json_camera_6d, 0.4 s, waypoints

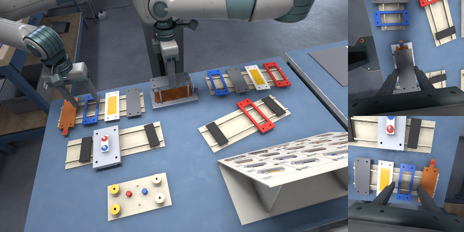R -345 -56 719, 5 57 82, -98 17 -5, 76. L -13 -141 691, 7 62 78, 21 76 -62, 57. Base. Camera 603, -5 -57 -82
{"right": {"position": [-0.345, -0.056, 0.719], "rotation": [0.169, 0.807, -0.566, -0.984, 0.170, -0.052], "gripper": 0.076}, "left": {"position": [-0.013, -0.141, 0.691], "rotation": [0.975, -0.208, 0.082, 0.213, 0.759, -0.616], "gripper": 0.057}, "base": [0.000, 0.000, 0.000]}

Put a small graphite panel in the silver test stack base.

{"right": {"position": [-0.344, -0.056, 0.719], "rotation": [0.169, 0.807, -0.566, -0.984, 0.170, -0.052], "gripper": 0.076}, "left": {"position": [-0.005, -0.143, 0.696], "rotation": [0.975, -0.207, 0.081, 0.212, 0.759, -0.616], "gripper": 0.047}, "base": [0.000, 0.000, 0.000]}
